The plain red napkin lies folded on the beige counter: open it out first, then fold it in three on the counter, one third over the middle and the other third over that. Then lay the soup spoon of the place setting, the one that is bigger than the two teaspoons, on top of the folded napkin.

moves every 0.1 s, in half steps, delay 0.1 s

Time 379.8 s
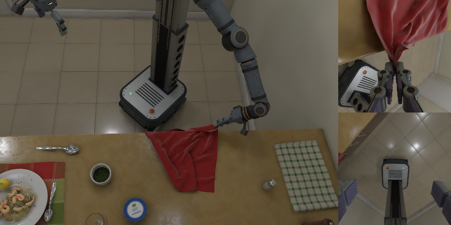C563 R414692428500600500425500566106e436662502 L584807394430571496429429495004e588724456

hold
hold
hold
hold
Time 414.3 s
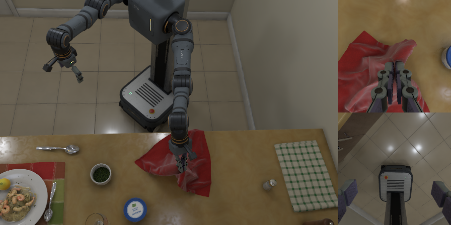C563 R414766428500600500425500566106e436736502 L536775329516587453413490451002e537770424

hold
hold
hold
hold
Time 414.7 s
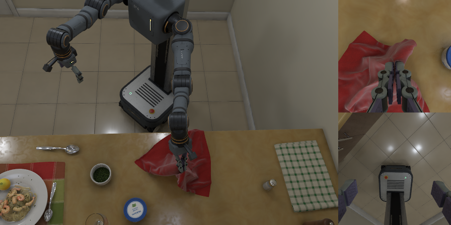C563 R414766428500600500425500566106e436736502 L536775329516587453413490451002e537770424

hold
hold
hold
hold
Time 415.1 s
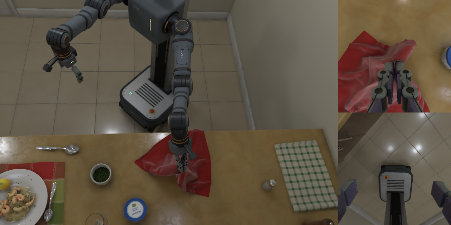C563 R414766428500600500425500566106e436736502 L536775329516587453413490451002e537770424

hold
hold
hold
hold
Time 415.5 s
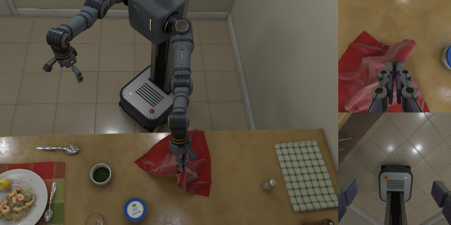C563 R414766428500600500425500566106e436736502 L536775329516587453413490451002e537770424

hold
hold
hold
hold
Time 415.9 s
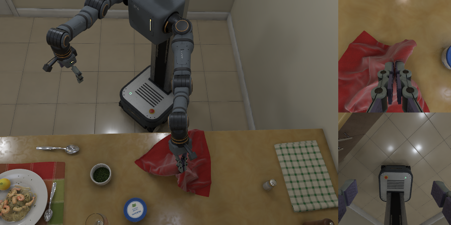C563 R414766428500600500425500566106e436736502 L536775329516587453413490451002e537770424

hold
hold
hold
hold
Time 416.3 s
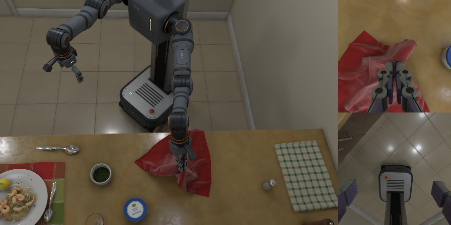C563 R414766428500600500425500566106e436736502 L536775329516587453413490451002e537770424

hold
hold
hold
hold
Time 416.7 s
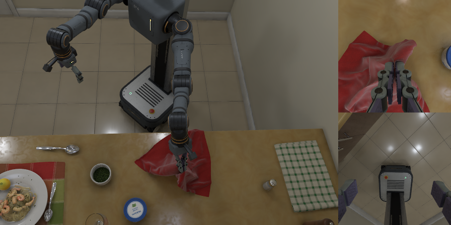C563 R414766428500600500425500566106e436736502 L536775329516587453413490451002e537770424

hold
hold
hold
hold
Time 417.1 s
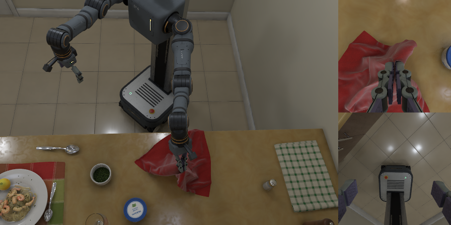C563 R414766428500600500425500566106e436736502 L536775329516587453413490451002e537770424

hold
hold
hold
hold
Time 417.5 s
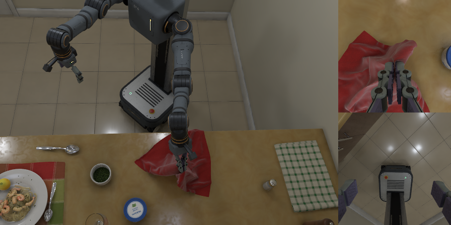C563 R414766428500600500425500566106e436736502 L536775329516587453413490451002e537770424

hold
hold
hold
hold
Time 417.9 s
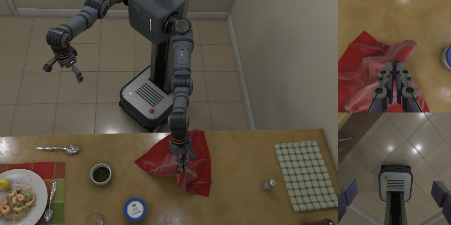C563 R414766428500600500425500566106e436736502 L536775329516587453413490451002e537770424

hold
hold
hold
hold
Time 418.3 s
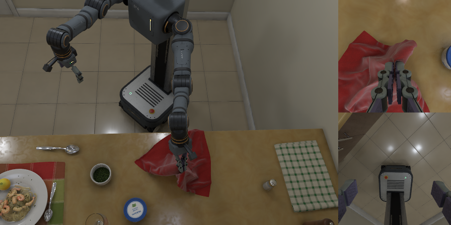C563 R414766428500600500425500566106e436736502 L536775329516587453413490451002e537770424

hold
L496500501498502500500
L491506498
L486514490494504503500
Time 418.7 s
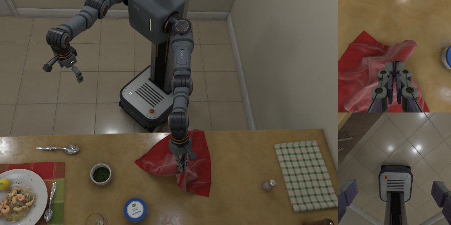C563 R414766428500600500425500566106e436736502 L536775329516587453413490452002e537770424

L481522485493504503500
L476530480491506504500
L472534479490508502500
L469538477488508502500
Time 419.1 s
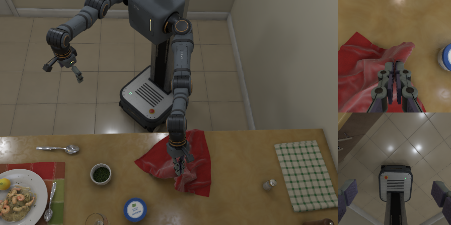C563 R414766428500600500425500566106e436736502 L533779326513585450412487454002e537772424

L469540475488510502500
L469540475489508504500
L470542473489510504500
L471542475489508504500
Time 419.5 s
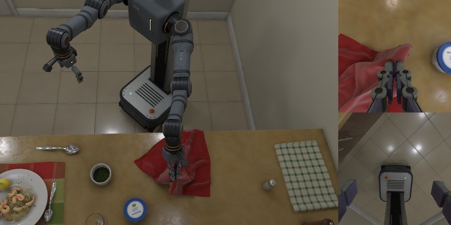C563 R414766428500600500425500566106e436736502 L528785322510583445410483459002e537776424

L471544475489510504500
L471544477489508504500
L473544477491508504500
L473544477491508504500
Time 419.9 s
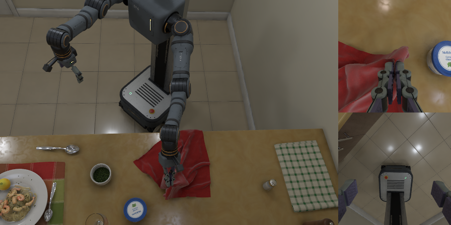C563 R414766428500600500425500566106e436736502 L524792317506580440409480464002e536779425

L475546476491508504500
L475546478491508504500
L476546480491508504500
L476546482491508504500
